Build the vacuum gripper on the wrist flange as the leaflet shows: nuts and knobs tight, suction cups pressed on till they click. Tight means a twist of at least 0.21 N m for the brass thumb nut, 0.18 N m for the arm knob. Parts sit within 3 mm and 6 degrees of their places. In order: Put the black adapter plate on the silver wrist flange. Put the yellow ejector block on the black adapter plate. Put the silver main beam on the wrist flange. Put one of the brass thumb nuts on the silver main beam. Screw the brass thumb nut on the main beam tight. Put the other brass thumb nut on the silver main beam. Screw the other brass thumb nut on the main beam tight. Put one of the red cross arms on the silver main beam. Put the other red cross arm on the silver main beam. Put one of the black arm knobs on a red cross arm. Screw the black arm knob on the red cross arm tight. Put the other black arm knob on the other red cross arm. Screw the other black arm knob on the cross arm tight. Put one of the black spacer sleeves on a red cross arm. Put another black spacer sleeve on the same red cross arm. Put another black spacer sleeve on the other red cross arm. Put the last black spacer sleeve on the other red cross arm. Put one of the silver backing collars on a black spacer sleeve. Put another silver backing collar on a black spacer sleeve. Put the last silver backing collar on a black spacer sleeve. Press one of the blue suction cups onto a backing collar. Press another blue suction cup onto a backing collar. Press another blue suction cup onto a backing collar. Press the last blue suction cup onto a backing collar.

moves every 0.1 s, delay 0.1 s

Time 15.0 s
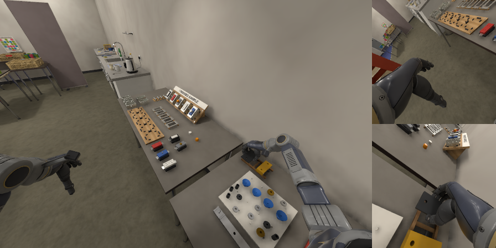C537 R596653372500600500446500584052t514512624i521578625m504579625r487579622l472574609e600609277 L397607314499600500544500410096t515512623i521394624m504394625r487393622l472396602e380598229

R457479480500503500500t502533493i500483497m500491498r500496499
R454481478500503500500m500490498l500499500
R455483478500502500500t502530494e494511488
R456484480500502501500t502528494i499484497e494508492
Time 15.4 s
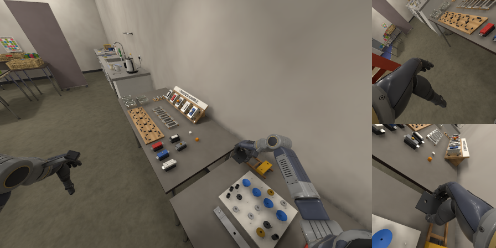C537 R577644364501600500450500587050t514513625i521578625m504579626r487579622l472574609e598616270 L397607314499600500544500410096t515512623i521394624m504394625r487393622l472396602e381598229

R456485480499503501500t502526495i499485498m501491498r501497500e492508496
R455486480499503500500t501525495i500486498m501492498e490508499
R455486480500502500500t501523496i500487498e490507502
R454484479500502500500t501522496m500493498e490506504
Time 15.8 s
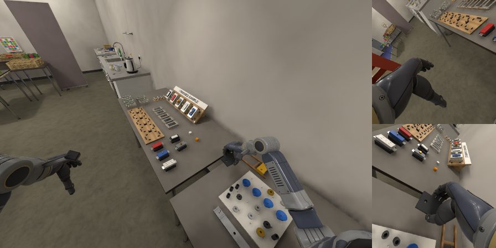C537 R557638356501600500454500589051t515513625i521578626m504579626r488579622l472573609e594620267 L397607314499600500544500410096t515512623i521394624m504394625r487393622l472396602e381598229

R455484478500503500500e490504508
R455484478500503501500e491502511
R456485479500502501500t501524496
R458486480500502500500t501526496i500486498m500492499
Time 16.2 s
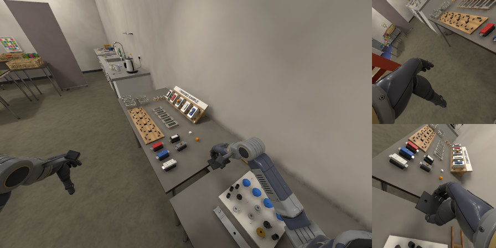C537 R537631346500600501457500590051t515513624i521578625m504578625r488579622l472573609e590622270 L397607314499600500544500410096t515512623i521394624m504394625r487393622l472396602e381598230

R462487482499502500500t501527495i499485498
R468488485499502500500
R475491489t501525495m500492498
R482494491500501500500t501524496i500486498
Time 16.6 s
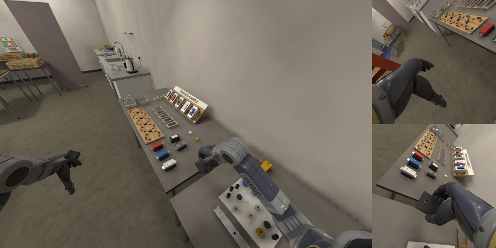C537 R521626340501600500460501592051t515513624i521578626m504579626r488579622l472573609e585621279 L397607314499600500544500410096t515512623i521394624m504394625r487393622l472396602e381598230

R490496494t501523496i500487498
R496498497t501522496m500493498
R500499499500500501500
hold
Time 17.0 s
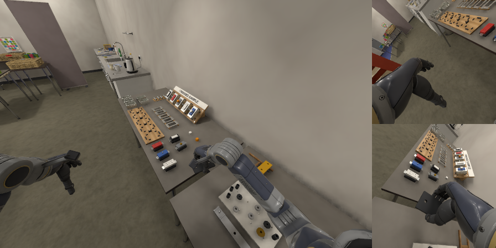C537 R517625338501600500461501592051t515513624i521578626m504578625r488579622l472573609e582620282 L397607314499600500544500410096t515512623i521394624m504394625r487393622l472396602e381598230

Rt501524496
hold
Rt501525495i500486497m501492498r500497499
R502500499
hold
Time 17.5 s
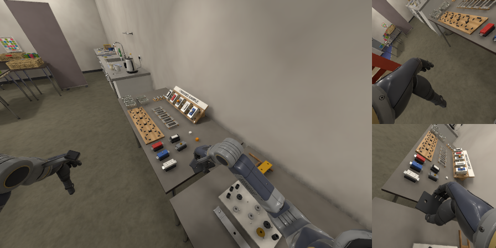C537 R517625338500600500461500592051t515513624i521578625m504578625r488578621l472573609e582620282 L397607314499600500544500410096t515512623i521394624m504394625r487393622l472396602e381598229

Rt501527495i499485498
hold
hold
B500500498
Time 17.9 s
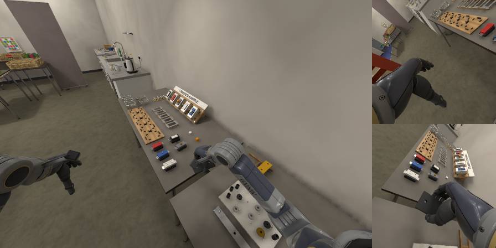C537 R517625338500600500461500592050t515513624i521578626m504578625r488578621l472573609e582620282 L397607314499600500544500410096t515512623i521394624m504394625r487393622l472396602e381598230

B499500493
Rt501525496i500486498r500498500 B498500486
B496500479
B495500472
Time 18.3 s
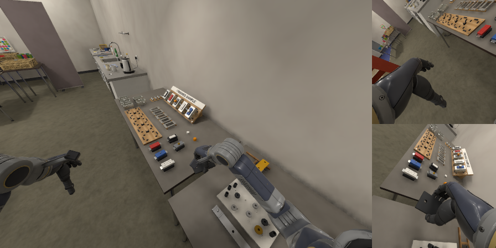C537 R517625338500600500461501592051t515513624i521578626m504578625r488579621l472573609e582620282 L397607314499600500544500410096t515512623i521394624m504394625r487393622l472396602e381598228

B495500465
B494500458
B492501452
B491501446
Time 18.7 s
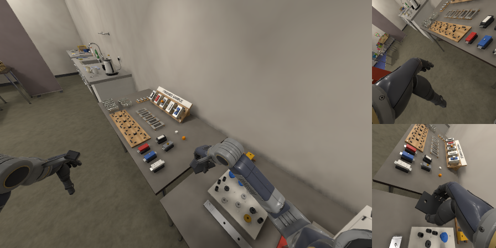C537 R517625338500600500461500592051t515513624i521578626m504578625r488579621l472573609e581620284 L397607314499600500544500410096t515512623i521394624m504394625r487393622l472396602e381598227

B491501441
B490500436
B489500431
R501500499 B489501427
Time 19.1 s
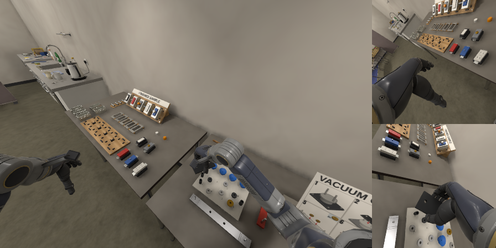C537 R518625338500600500461500592051t515513624i521578626m504578625r488579621l472573609e581620285 L397607314499600500544500410096t515512623i521394624m504394625r487393622l472396602e381598227

B489501424
B488501422
B487501420
B487501418
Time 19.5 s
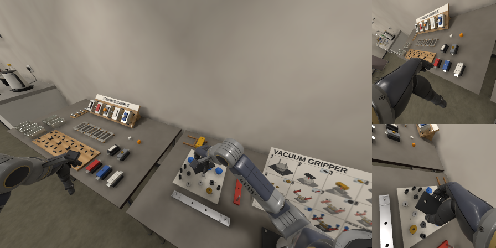C537 R517625338500600500461500592051t515513624i521578626m504578625r488579621l472573609e580620285 L397607314499600500544500410096t515512623i521394624m504394625r487393622l472396602e381598226

B487501417
B487501417
B487501418
B487501419
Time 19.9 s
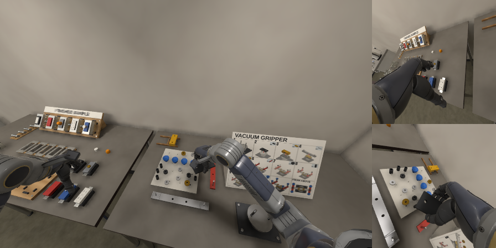C537 R517625338500600500461500592051t515513624i521578626m504578625r488579621l472573609e580620285 L397607314499600500544500410096t515512623i521394624m504394625r487393622l472396602e380598226

B488501421
B488501424
B489501427
B489501430
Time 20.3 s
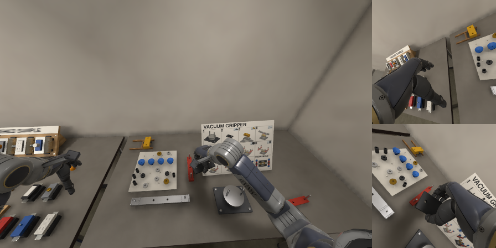C537 R517625338500600500461500592051t515513624i521578626m504578625r488579621l472573609e580620285 L397607314499600500544500410096t515512623i521394624m504394625r487393622l472396602e381598227

B490501434
B490500439
B491500445
B492501451
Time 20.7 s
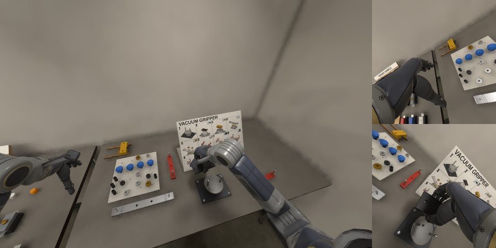C537 R517625338500600500461500592051t515513624i521578626m504578625r488579621l472573609e581620284 L397607314499600500544500410096t515512623i521394624m504394625r487393622l472396602e381598228

B494501457
B495500463
B495500469
B496500476
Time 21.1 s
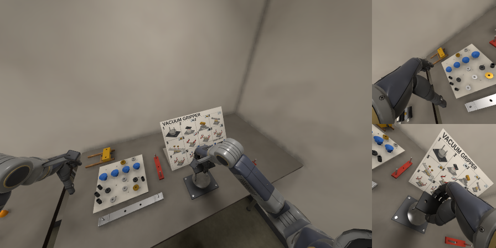C537 R517625338500600500461500592051t515513624i521578626m504578625r488579621l472573609e582620283 L397607314499600500544500410096t515512623i521394624m504394625r487393622l472396602e381598229

B498500484
Rt501524496m500493499 B499500492
hold
hold
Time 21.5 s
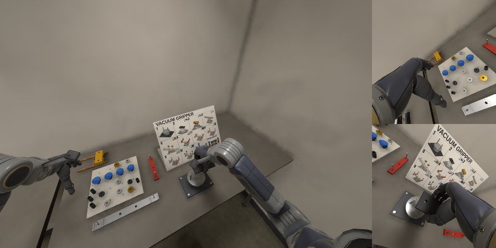C537 R517625338500600500461500592051t515513624i521578626m504578625r488579622l472573609e582620282 L397607314499600500544500410096t515512623i521394624m504394625r487393622l472396602e381598230

hold
hold
R496504499500499500500
R490510500500498500500
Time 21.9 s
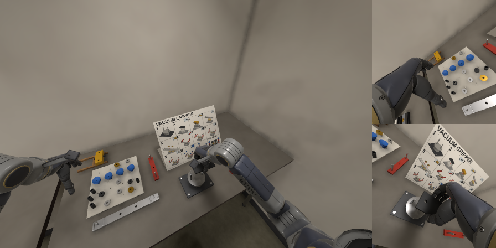C537 R517625338500600500461500592051t515513624i521578626m504578626r488579622l472573609e582620282 L397607314499600500544500410096t515512623i521394624m504394625r487393622l472396602e381598230

R487516500500496500500
R487520500501496500500
R492518500501497500500
R498513499
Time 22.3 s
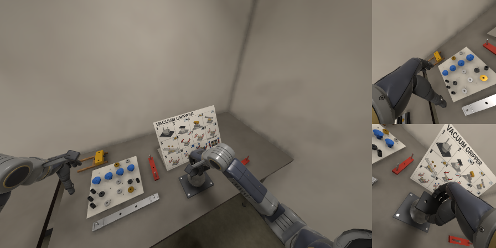C537 R511633338500600500456500590051t515513624i521578626m504578626r488579622l472573609e580623280 L397607314499600500544500410096t515512623i521394624m504394625r487393622l472396602e381598229

R501506499
R501501499t501523497i500487498
Rr500498500
hold
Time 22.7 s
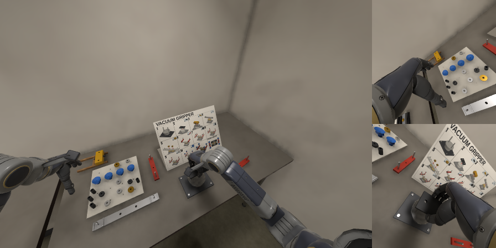C537 R511636339501600500455500590051t515513625i521578626m504578626r488579622l472573609e579624278 L397607314499600500544500410096t515512623i521394624m504394625r487393622l472396602e381598230

R500500499t501524496i499486498
R501502499
R501504499
R501503500
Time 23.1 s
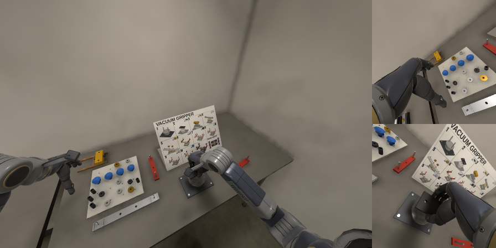C537 R511636338500600500456500590051t515513625i521578626m504578626r488579622l472573609e579624277 L397607314499600500544500410096t515512623i521394624m504394625r487393622l472396602e381598230

R501503500
R501504499
R501504499
hold
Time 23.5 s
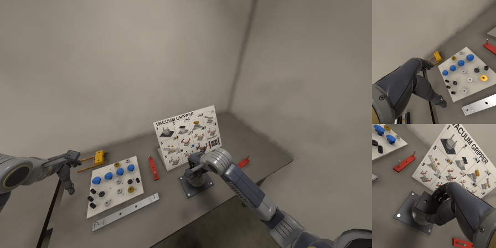C537 R511638339500600500455500590051t515513625i521578626m504578626r488579622l472573609e579625276 L397607314499600500544500410096t515512623i521394624m504394625r487393622l472396602e381598229

hold
Rt501523496i500487497
hold
R501500499
R501503499t502526495i500485498m500492498
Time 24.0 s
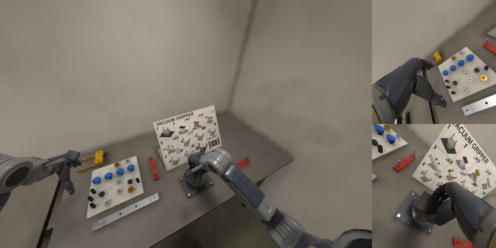C537 R511639339500600500455500590051t515513625i521578625m504578626r488579622l472573609e579625275 L397607314499600500544500410096t515512623i521394624m504394625r487393622l472396602e381598230

R501507499t502528495r500497500
R501508499
R501507499t501526495
hold
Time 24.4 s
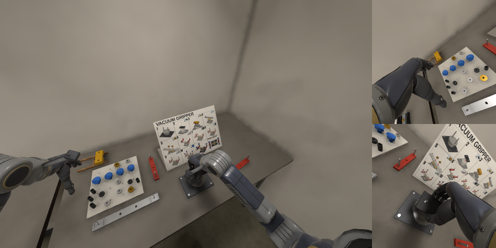C537 R511641339500600500456500590050t516513625i521578625m504578625r487579622l472573609e579627273 L397607314499600500544500410096t515512623i521394624m504394625r487393622l472396602e381598230

R501502499
Rt501524496i499486498
hold
R501502499499500501500
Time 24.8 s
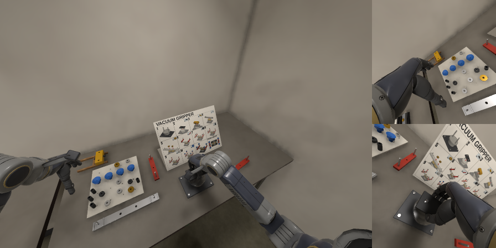C537 R511642339500600500456500590051t516513625i521578625m504578625r487578622l472573609e578627273 L397607314499600500544500410096t515512623i521394624m504394625r487393622l472396602e381598230

R502499500498500504500
R503498500497499506500e505499497
R502499500495499502500
R501500500495500495500
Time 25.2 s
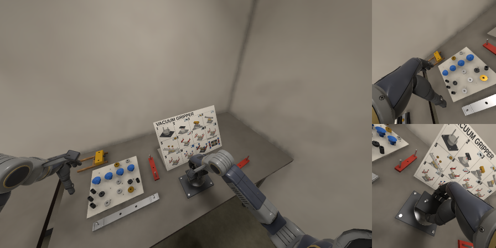C537 R512642339495600496455501589051t516513625i521578625m504578625r487578622l472573609e579627272 L397607314499600500544500410096t515512623i521394624m504394625r487393622l472396602e381598230

R499500499499500492500t500525496
R499500498503500492500
R499499497507500494500
R500499496509500498500
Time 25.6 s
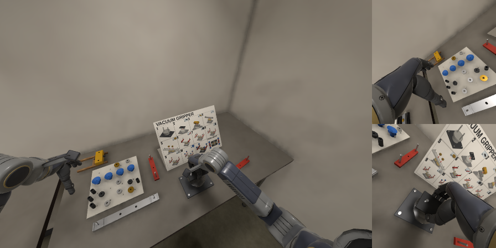C537 R511643339506600496455506589051t516513625i521578625m504578625r487578622l472573609e579624277 L397608314499600500544500410096t515512623i521394624m504394625r487393622l472396602e381598229

R502499497508499503500
R503499498506499507500
R503499499502500509500t500524496m500493499
R503499500497500509500
